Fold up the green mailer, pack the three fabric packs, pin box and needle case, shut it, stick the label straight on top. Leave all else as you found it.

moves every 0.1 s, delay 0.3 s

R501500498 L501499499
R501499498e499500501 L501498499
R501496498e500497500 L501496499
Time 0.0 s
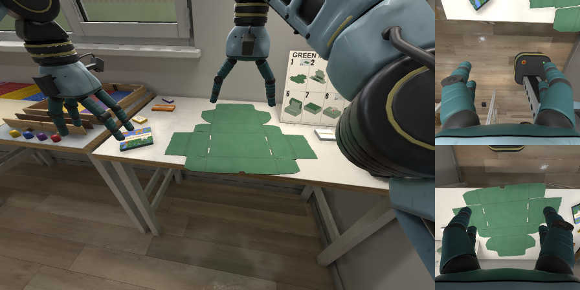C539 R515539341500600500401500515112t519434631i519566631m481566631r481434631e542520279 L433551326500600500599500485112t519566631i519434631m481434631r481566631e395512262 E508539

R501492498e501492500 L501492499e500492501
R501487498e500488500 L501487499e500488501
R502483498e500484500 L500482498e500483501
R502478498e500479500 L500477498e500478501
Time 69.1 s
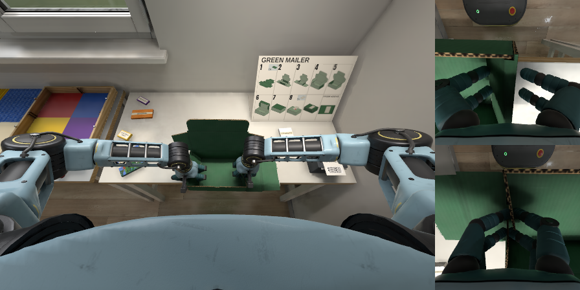C563 R528667303500600501400500501000t518501627i519514628m481506625r481493625e596581285 L472670300501600500400501502039t519524610i519468616m481468616r481525610e404583286 E500562

Lt500495500r500495500
Lt500495500r500495500
Lt500495500r500495500
Lt500495500r500495500
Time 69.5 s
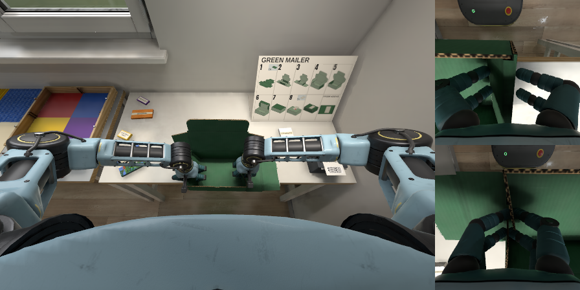C563 R528667303500600501400500501000t518501627i519514628m481506625r481493625e596581285 L472670300500600500400500502033t519517609i519468616m481467616r481520609e404583286 E500562

Lt500495500r500495500
Lt500500499r500495500
Lt500501500r500495500
Lr500495500
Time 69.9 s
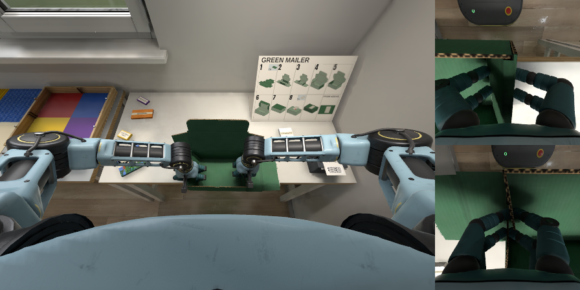C563 R528667303500600501400500501000t518501627i519514628m481506625r481493625e596581285 L472670301500600500400500502028t519512610i519468616m481467616r481514609e404583286 E500562

Lt500498499i500504499m500504499r500498498
Lt500494496i500513496m500513496r500492494
Lt500490492i500521491m500521491r500487488
Lt500491493i500520491m500521491r500486489
Li500516493m500516493
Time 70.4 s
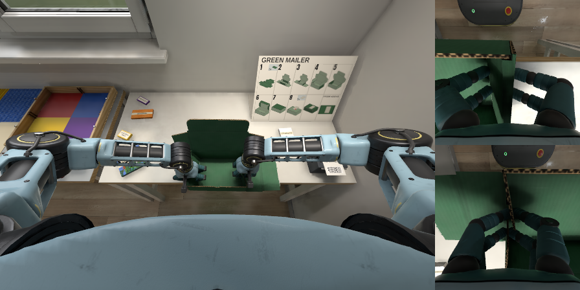C563 R528667303500600501400500501000t518501627i519514628m481506625r481493625e596581285 L472670301500600500400500502027t519512609i519469615m481468616r481511609e404583286 E500562

Lt500494496i500512495m500512495r500489492
Lt500490498i500509490m500510490r500487494
Lt500491499
Li500508491r500488495
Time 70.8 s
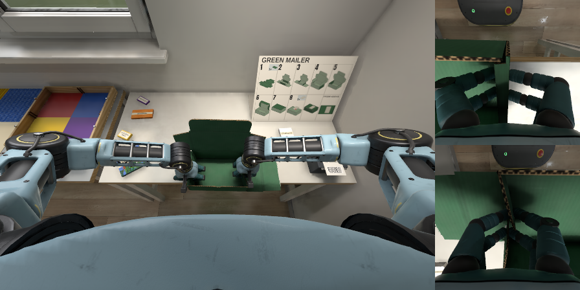C563 R529667303500600501400500501000t518501627i519514628m481506625r481493625e597581285 L472670301500600500400500502005t519504603i519484610m481483611r481503604e404583286 E500562

hold
hold
R500502499500501500500 L502505499t500496498i500510492m500510491r500492495
L502511499t500497499i500508494m500508493r500494497
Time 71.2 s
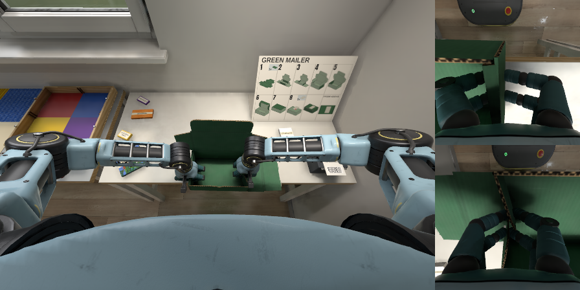C563 R529667303500600501400500501000t518501627i519514628m481506625r481493625e597581285 L471671300500600500400500502003t519500605i519481610m481480610r481500605e404583285 E500562

L502514498t500498500i500506495m500506494r500495498
R499501499500500500500 L503513498i500505496m500505496r500496499
L503516498t500499501i500505496r500497500
L502517498i500504498m500504498
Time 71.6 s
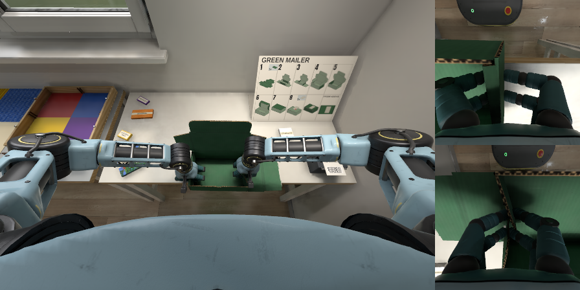C562 R529667303500600501400500501000t518501627i519514628m481506625r481493625e597581285 L471672301500600500400500502004t519500604i519480609m481480609r481499604e404584285 E500562

L502517499i500503499r500497501
L501515499m500503499r500497500
Li500502500
Lt500499500m500502500r500497500
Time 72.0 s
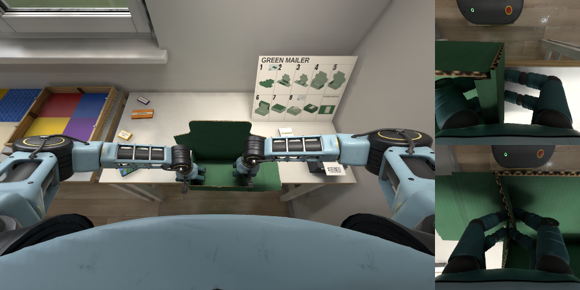C562 R529667303500600500400500501000t518501627i519514628m481506625r481493625e596581285 L471676301501600500400501502004t519501606i519481607m481480607r481500605e405585285 E500562

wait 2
Rt500511494i500484494m500488494r500513494
Rt500494504i500499502m500504504r500497504
Rt501467509i500525507m500529510r500471510
R500502500t501442506i500546504m500548508r500452508
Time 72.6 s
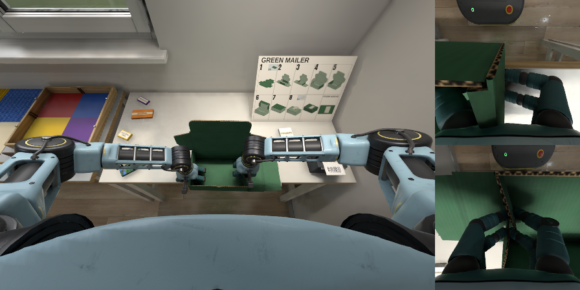C562 R529667304500600500400500501000t518501627i519514628m481507625r481493625e596581286 L471677301501600501400501502005t519502606i519481605m481481605r481501605e405586285 E500562

Rt501446501i500548500m500550503r500450503
Rt500463495i500533496m500538497r500463497
Rt500484495
Rr500491497
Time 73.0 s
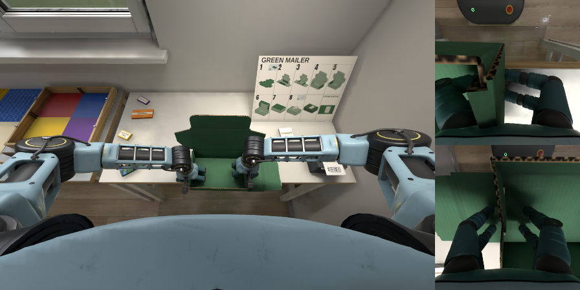C562 R529667303500600500400500501084t519450636i519550635m481545635r481454635e596581286 L471677301502600501400502502005t519502606i519481605m481481605r481501605e405586285 E500562

hold
hold
R501484499 L501508499
R502469497500500501500 L501506499
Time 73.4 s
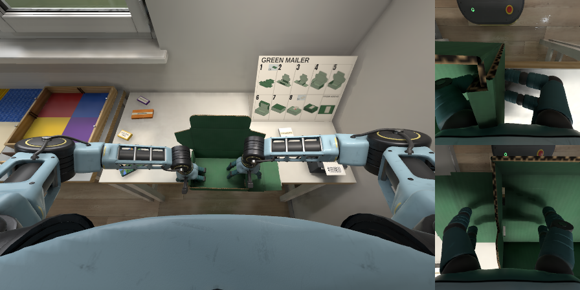C562 R529667303500600500400500501112t519434631i519565631m481566631r481435631e596581286 L471677301502600501400501502005t519502606i519481605m481481605r481501605e405586285 E500562

R508463490500498504500
R516469480500497509500
R529479468500495515500
R539488457500494520500
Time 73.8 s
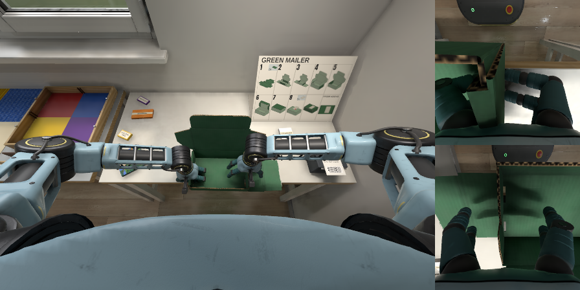C562 R529659302498600501400498501112t519434631i519565631m481566631r481434631e600578284 L472677301501600500400501502005t519502606i519481605m481480606r481501605e406586285 E500562

R546496450501493523500
R547501449501493524500
R542505455502495521500
R534506464502496517500
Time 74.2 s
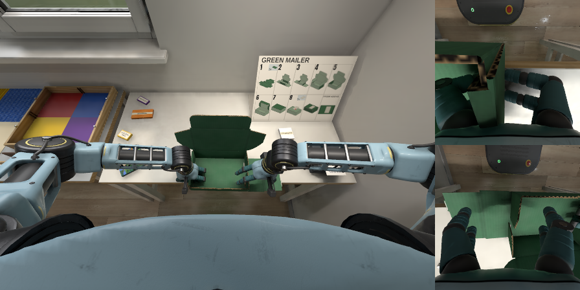C562 R540654289478597501403478494112t519434631i519566631m481566631r481434631e618570265 L471677301501600501400501502005t519502606i519481605m481480606r481501605e405586285 E500562

R522505477501498511500
hold
hold
Lt500498500i500501501m500501501
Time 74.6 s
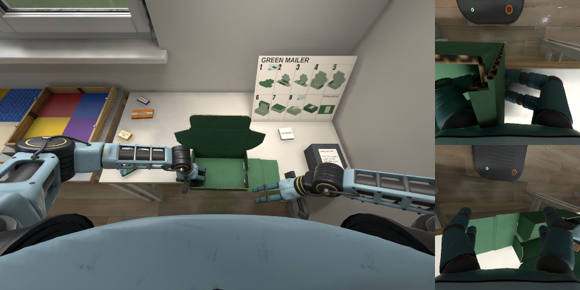C562 R552655276457590501410458488112t519434631i519566631m481566631r481434631e627558245 L471677301501600501400501502005t519502606i519481605m481480606r481501605e405586286 E500562

R500500500
hold
R503509499501502503500t500512500i500488500m500488500r500512500
R510525498503505510500
R514535497504507514500t500511500i500489500m500489500r500511500
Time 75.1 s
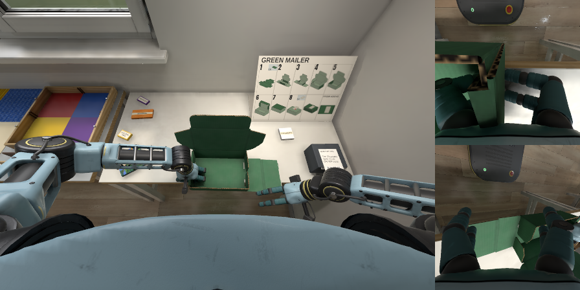C562 R553656275456590501411456488112t519434631i519566631m481566631r481434631e627558243 L471677301501600501400501502005t519502606i519481605m481480606r481501605e405586285 E500562

R516534498505508514500t500511499i500490499m500490499r500511499
R515528500505507511500t500512497i500489499m500490499r500511499
R515525500504506508500t500512492i500489495m500489496r500511494
R514524500504506507500t500513487i500488488m500488489r500513487
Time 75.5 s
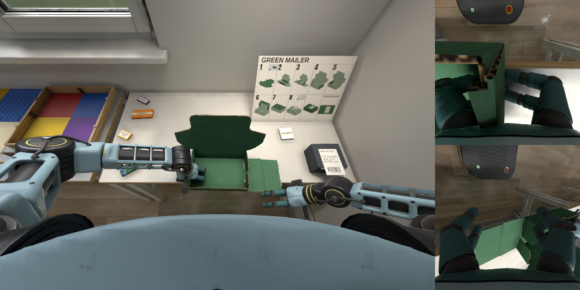C562 R555665275444582507417444492088t519448631i519552631m481553632r481448631e626560244 L471677301501600501400501502005t519502606i519481605m481480606r481501605e405586285 E500562

R515530499504506509500t500506491i500493490m500488487r500507491
R518542499505508513500t500505493i500495492m500495492r500506492
R519550500506509514500t500504496i500494493m500495493r500506493
R517552502506508511500t500502499i500497499m500498500r500503499
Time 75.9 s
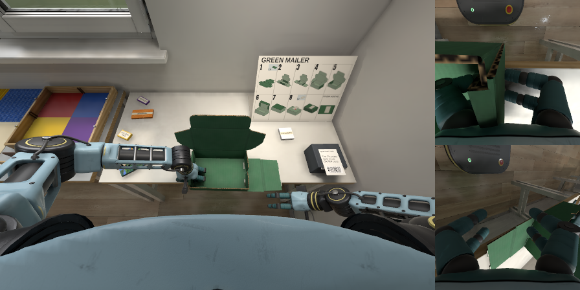C562 R560674274437576514423437495058t519464620i519538623m481538623r481462622e625565244 L471677301501600501400501502005t519502606i519481605m481480606r481501605e405586285 E500562

R511549503504506507500t500507498i500488497m500488497r500511497
R505546504502503503500t500502499i500498499m500498499r500502499
R501539508t500505498i500492497m500492497r500508497
R499527517t500497500i500503498m500503498r500497499
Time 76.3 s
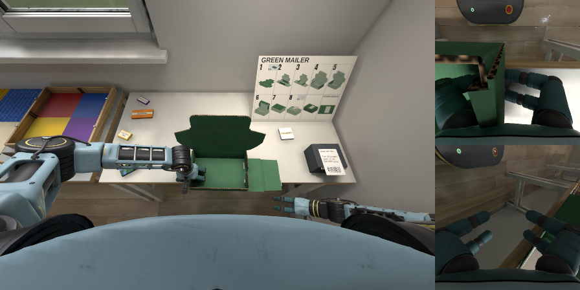C562 R566691275428565524433426497048t519468617i519533618m481533619r481468618e619582241 L471677301501600501400501502005t519502607i519481605m481480606r481501605e405586285 E500562

R499514525r500497499
R499504531
R500499528t500499500
R499498518
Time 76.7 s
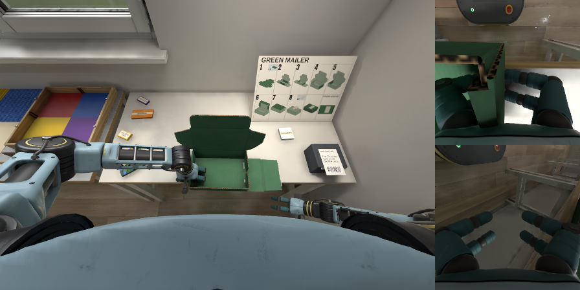C562 R566701280427564525434425497045t519469616i519530616m481530616r481470616e612593244 L471677301501600501400501502005t519502607i519481605m481480606r481501606e405586285 E500562

hold
hold
hold
hold
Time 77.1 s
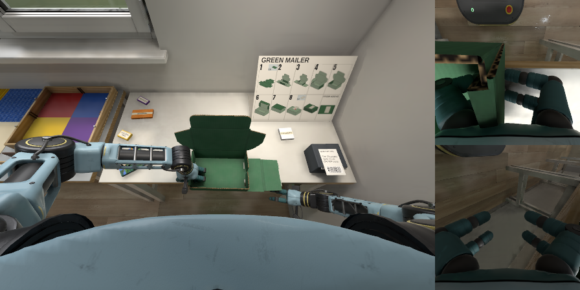C562 R566701287428564525433426497048t519468616i519532616m481532616r481468616e611594248 L471677301501600501400501502005t519502607i519481605m481480606r481501606e405586285 E500562

hold
R500483500499500500500
R499465500497500501500
R495452500497499500500
R491448499496498500500
R485448499496497498500
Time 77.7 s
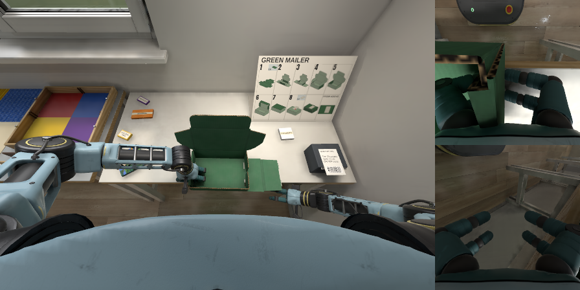C562 R566698287428565525433426498048t519468616i519532616m481532616r481468616e614589247 L471677301501600501400501502005t519502607i519481605m481480606r481501606e405586285 E500562

R481449499496496497500
R475452501497494496500
R471454504497490496500
R467457510498484496500
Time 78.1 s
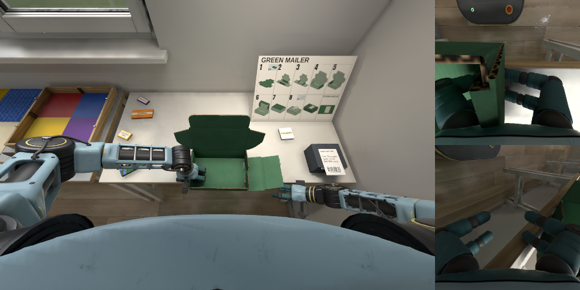C562 R563681287429567520431427500048t519468616i519532616m481532616r481468616e622574247 L471677301501600500400501502005t519502607i519481605m481480606r481501606e405586285 E500562

R466461516498480496500
R465465521497486496500m500500499
R465469523495495496500
R466474523495504496500
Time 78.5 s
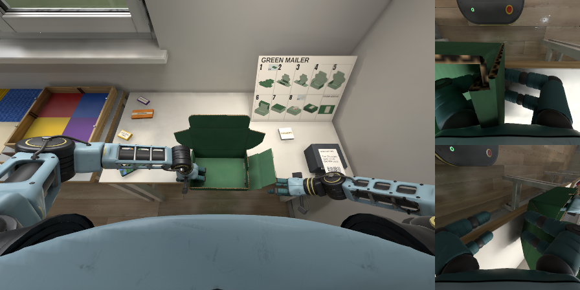C562 R553665288431571509428431493048t519468616i519532616m481532616r481468616e624565251 L471677301501600501400501502005t519502607i519481605m481480606r481501606e405586285 E500562

R468479521496508496500m500501500
R468486517497509498500
R467492514497507499500
R466502509498505496500
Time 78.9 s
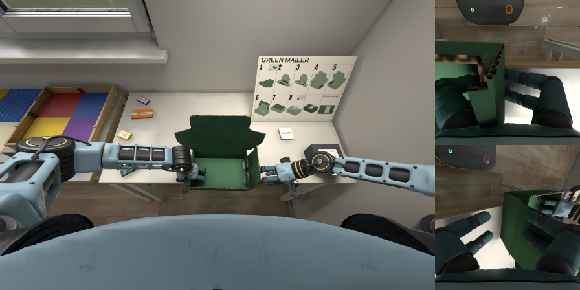C562 R541655296434575502425434492048t519468616i519532616m481531615r481468616e622565258 L471677301501600501400501502005t519502607i519481605m481480606r481501606e405586285 E500562

R467510504499502491500
R474514500499501480500
R483514499500501471500m500501501
R492517501501502468500i500504502
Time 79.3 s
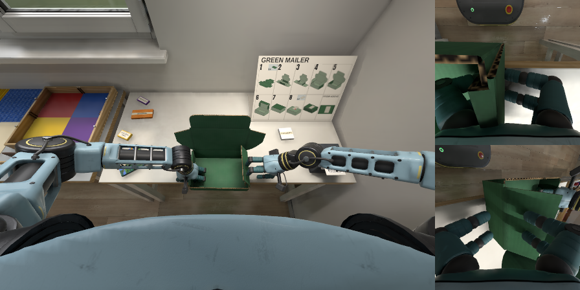C562 R530653300437578504422437500045t519468616i519530614m481531615r481468616e618567268 L471677301501600501400501502005t519502607i519481605m481480606r481501606e405586285 E500562

R496522502501503470500e468524527
R498529501501502480500e474529513
R499531500e483529501
R500525498e491520496
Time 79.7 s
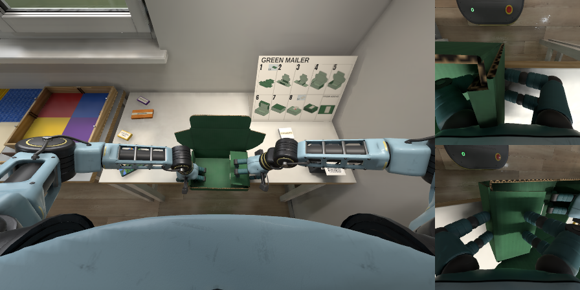C562 R525659300463593504407463501048t519468616i519532615m481532616r481468616e608573279 L471677301501600501400501502005t519502607i519481605m481480606r481501606e406586285 E500562

Re496511497
R500506498500500499500
hold
hold
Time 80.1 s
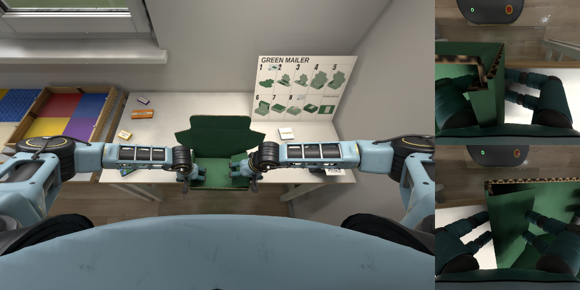C562 R525667301475597504403475502049t519468616i519533616m481532616r481468616e604580279 L471677301501600501400501502005t519502607i519481605m481480606r481501606e405586285 E500562

Rm500499500
R501503499499500498500t500506499i500492498m500492498r500508498
R504504499499500493500t500511496i500483494m500483494r500517494e495508499
R507505499498500489500t500516493i500477489m500478489r500523489e492511500
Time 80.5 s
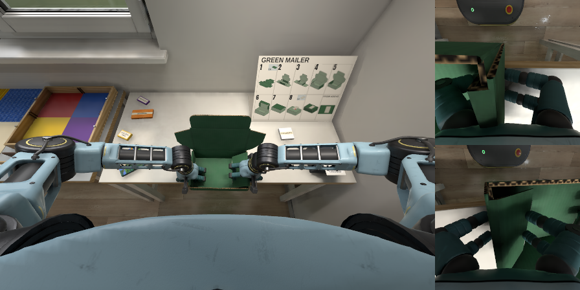C562 R525668301476597505403476502049t519468616i519533616m481532616r481468616e604580279 L471677301501600501400501502005t519502607i519481605m481480606r481501606e405586285 E500562

R508505498498500487500t500513494i500482492m500483492r500520491
R508505498497500487500t500512490i500487489m500488490r500518486
R507505498497500486500t500515490i500487490m500487490r500519486
R506504499498500488500
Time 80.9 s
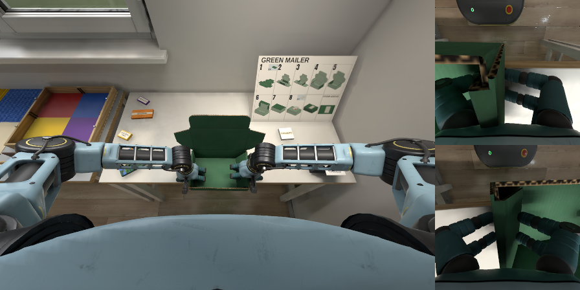C562 R528669301486599503401486503020t519480611i519516610m481515609r481481611e602582280 L471677301501600501400501502005t519502607i519481605m481480606r481501606e405586285 E500562

Rt500510495i500490495m500490495r500515490
Rt500508496i500492497m500492497r500513491
Rm500493498
R500500498
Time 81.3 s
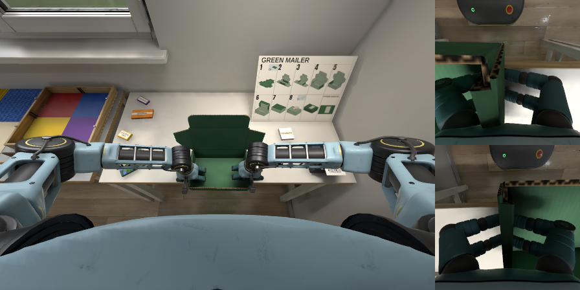C562 R531671300499600501400499503004t519489606i519509604m481509604r481489606e598584282 L471677301501600501400501502005t519502607i519481605m481480606r481501606e405586285 E500562

hold
hold
R500507499t500505496i500495498m500495498r500510492
R500512499t500504497i500497500m500497500r500508494
R500515498t500503498i500498501m500498501r500507495
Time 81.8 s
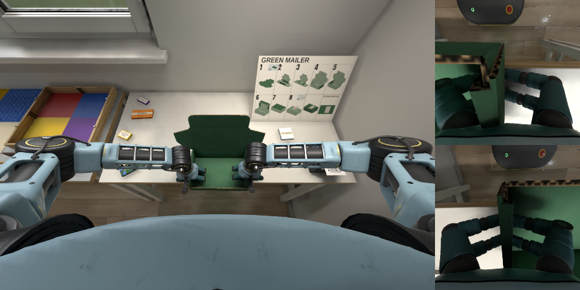C562 R531671300500600501400500503004t519489607i519509605m481509605r481489607e598584282 L471677301501600501400501502005t519502607i519481605m481480606r481501606e405586285 E500562

R499516498i500499501m500499501r500506496
R499518498t500502500i500498498m500497498r500504498
R499518498r500503500
R499516498t500501500i500498498m500497498
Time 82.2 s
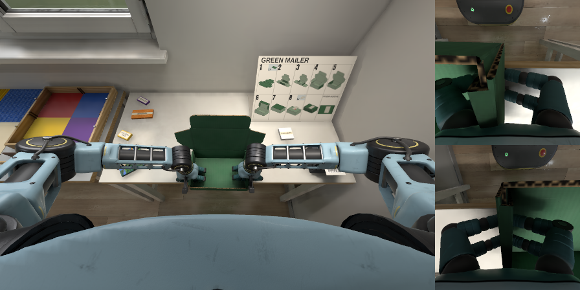C562 R531673301500600502400500503005t519489605i519510607m481510607r481490605e597585282 L471677302501600501400501502005t519502607i519481605m481480606r481501606e405586286 E500562

R500515498i500499500m500499500
R500513498m500499500
Rt500502500
Rr500503500
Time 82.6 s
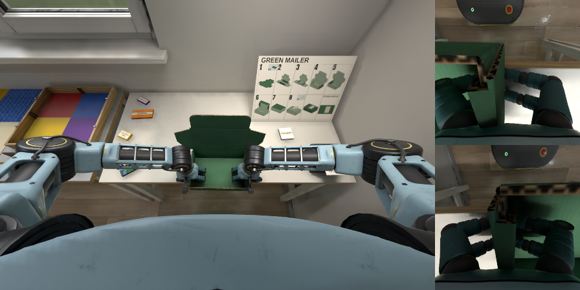C562 R531677301499600502400499503005t519488606i519509605m481509605r481489605e596587282 L471677302501600501400501502005t519502607i519481605m481480606r481501606e406586286 E500562

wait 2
R500508498t500504498i500495497m500495497r500507497 L501503498499499501500t500496497i500505499m500506499r500493496
R500505498t500507496i500491494m500491494r500511493 L501500498t500493495i500510496m500511496r500489492
R500503500499499499500r500512493 Li500511495m500511495
R500501501499498499500i500491494m500491494 L501500498500499501500
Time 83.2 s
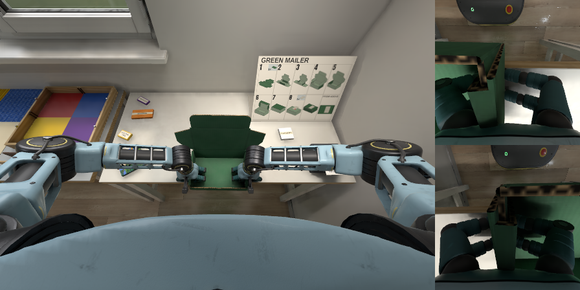C562 R531677301499600502400499503005t519488606i519510606m481510605r481489606e596587282 L471677302501600501400501501005t519502607i519481605m481480606r481501606e406586286 E500562

R500501501
Ri500491493r500511492 Lr500490491
Rm500491493
hold
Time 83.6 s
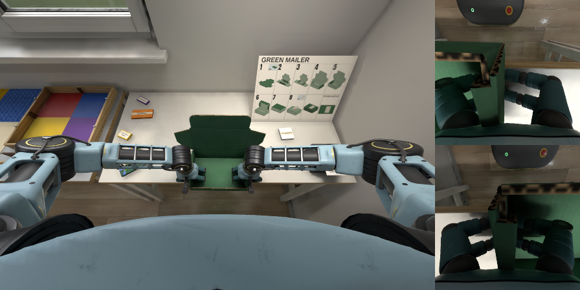C562 R531676301500600501400500502004t519489607i519509606m481509606r481489606e596586282 L471676301501600500400501500004t519501607i519482606m481481606r481501606e405586285 E500562

hold
B503501500
B512506500
B524512500
B536518499
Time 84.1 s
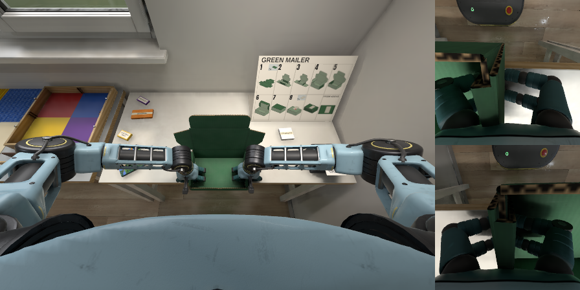C563 R531676301500600501400500502004t519489607i519509606m481509606r481489606e596586282 L471676300500600500400500500004t519501607i519482606m481481606r481501606e405586285 E500562

L499502503 B544522499
B548524499
B549524500
B545522500
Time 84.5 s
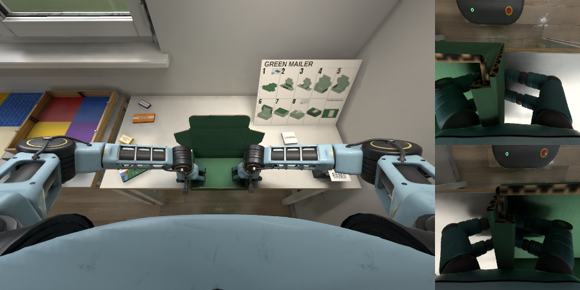C562 R530676302500600501400500502004t519489607i519509606m481509606r481489606e594586285 L471676301500600500400500500004t519501607i519482606m481481606r481501606e404586288 E500562

B538519500
R500501497 B528514500
B516508500
hold
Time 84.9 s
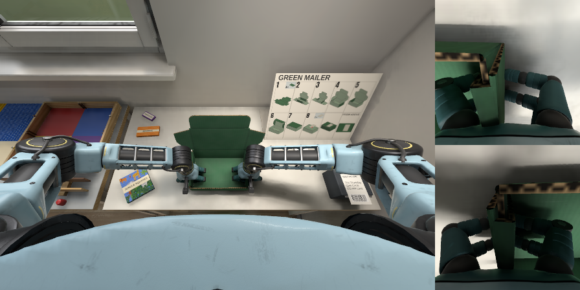C563 R531676301500600501400500502004t519489607i519509606m481509606r481489606e596586282 L472676300500600500400500500003t519501607i519482606m481481606r481501606e405586286 E500562

hold
hold
hold
hold
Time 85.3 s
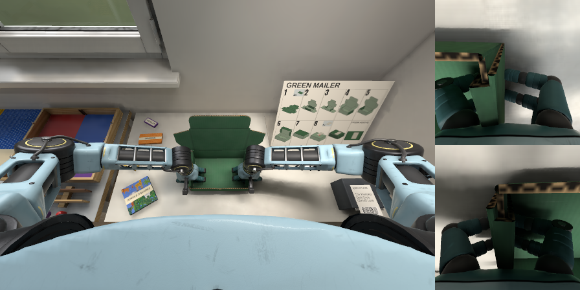C563 R531676300500600501400500502004t519489607i519509606m481509606r481489606e597586280 L472676300500600500400500500003t519501607i519482606m481481606r481501606e406586284 E500562

R499487500t500505497i500493495m500493495r500509494 L501486500t500495496i500508495m500508496r500492494e496501496
R499471499499499500500t500502499i500498498m500498498r500503498 L501469499t500498499i500503499m500503499r500497498e490496495
R499453498t500499500i500501500m500501500r500499500 L500449499t500501500i500499500m500499500r500501500
R501443497499498499500t500497500i500503500m500503500r500497500 L497439498500499501500t500503500i500497500m500497500r500503500
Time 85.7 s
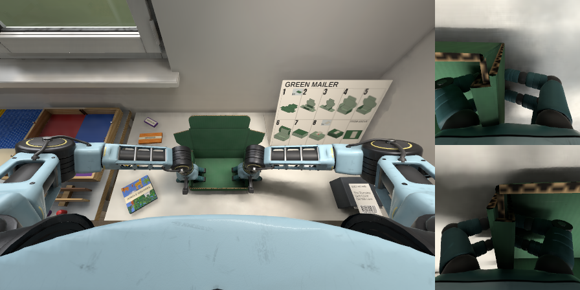C563 R531676301500600501400500502004t519489607i519509606m481509606r481489606e596586282 L471676300500600500400500500004t519501607i519482606m481481606r481501606e405586284 E500562

R510444496499492499500t500495500i500505500m500505500r500495500 L487438497500496501500t500505499i500496501m500496501r500505499e476482491
R521449495499484499500t500491501i500510501m500510501r500492501 L473446494500491501500t500518500i500490507m500490507r500519500e469488476
R537459494499475499500t500494501i500510501m500510501 L455461491499486501500t500517501i500490508m500490508r500517501e460492458
R552468494499468498500t500496501i500504499m500507500 L438476489500482501500t500512501i500492506m500492505e454487444
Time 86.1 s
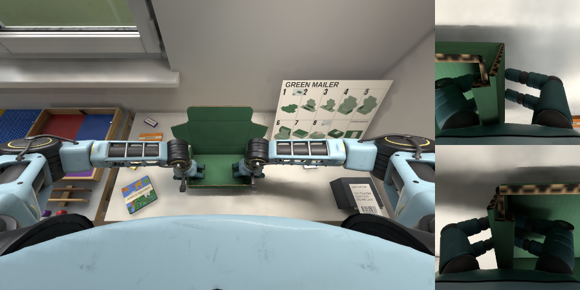C563 R531660301499600501400499500009t519486607i519511607m481512607r481487607e602579282 L471660300500600500400500499009t519504608i519479607m481479607r481503607e399581282 E500562

R565482498499463498500m500499498r500498501 L421493485500478501500t500504501i500498501m500501499r500505501e450476433
R500499500500499502500i500487490m500495496r500499501 L501499500500500498500t500505501i500497501m500501500r500506501
Ri500485488m500493495
Ri500484487m500493495 Lm500504499r500504501
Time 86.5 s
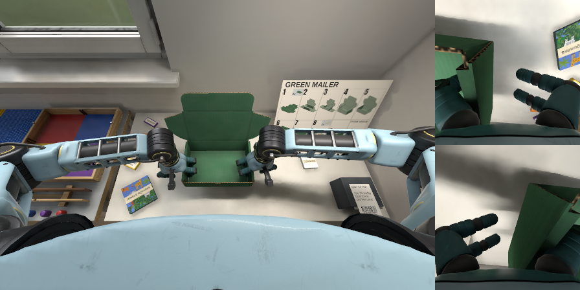C562 R535648300500600501401500483039t519479608i519534617m481529613r481480608e606573281 L465648298500600500400500491043t519521608i519462619m481458621r481520608e393580277 E500562

Ri500487487m500495497 Li500501500m500505498
Ri500488488m500497499 Lm500507497
Ri500488489 L497500500500499500500i500503499m500508497
Ri500488490m500499501 Lm500509496
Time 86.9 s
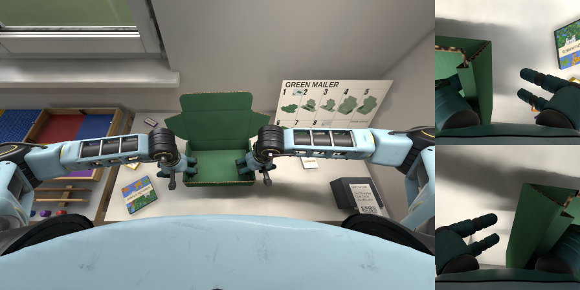C563 R534648300499600502401499483032t519479609i519527611m481523608r481479609e606573280 L466648298501600500400501491050t519525609i519459621m481457622r481524609e393580276 E500562

Li500505498m500510496
Ri500488491 Li500505498m500511495
Ri500487491m500500501 Li500505498m500511495
Li500506497m500512494
